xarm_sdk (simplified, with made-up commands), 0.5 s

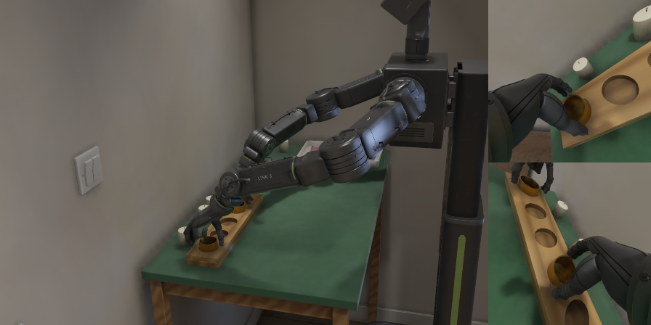R 547 223 51, -3 4 -100, 78 62 0, 68, tips 12 -1 104, 20 79 105, 5 79 105, -9 33 53, -18 33 47. L 544 465 49, 0 -2 -100, -99 -14 1, 68, tips 13 2 105, 20 -79 105, 5 -79 105, -8 -34 53, -18 -32 49. Base. Camera -8 1644 749, 32 -88 -35, -94 -33 -5
right.set_servo_cartesian([547.1, 222.9, 50.7, 180.0, -3.0, 128.4])
right.set_gripper_position(714)
right.move_thumb(12.1, -1.3, 104.4)
right.move_index(20.2, 78.7, 105.5)
right.move_middle(5.1, 79.2, 105.4)
right.move_ring(-8.6, 33.5, 52.9)
right.move_little(-18.2, 33.4, 46.8)
left.set_servo_cartesian([543.9, 465.1, 48.9, 179.7, -1.1, -81.7])
left.set_gripper_position(720)
left.move_thumb(12.7, 1.6, 105.0)
left.move_index(20.2, -79.4, 105.5)
left.move_middle(5.2, -79.1, 105.4)
left.move_ring(-8.3, -33.6, 52.9)
left.move_little(-18.0, -32.3, 48.8)
base.move(0.0, 0.0, 0.0)

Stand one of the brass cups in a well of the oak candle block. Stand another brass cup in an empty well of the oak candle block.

right.set_servo_cartesian([547.4, 221.5, 70.6, 179.9, -3.0, 128.4])
right.set_gripper_position(716)
right.move_thumb(12.1, -1.2, 104.5)
right.move_index(20.2, 78.4, 105.4)
right.move_middle(5.0, 78.8, 105.4)
right.move_ring(-8.6, 33.5, 54.9)
right.move_little(-17.6, 33.4, 49.1)
left.set_servo_cartesian([544.0, 463.6, 68.7, 179.9, -0.7, -81.7])
left.set_gripper_position(719)
left.move_thumb(13.0, 1.2, 104.9)
left.move_index(20.2, -79.6, 105.4)
left.move_middle(5.2, -79.7, 105.4)
left.move_ring(-8.3, -33.5, 55.3)
left.move_little(-17.9, -32.5, 49.6)
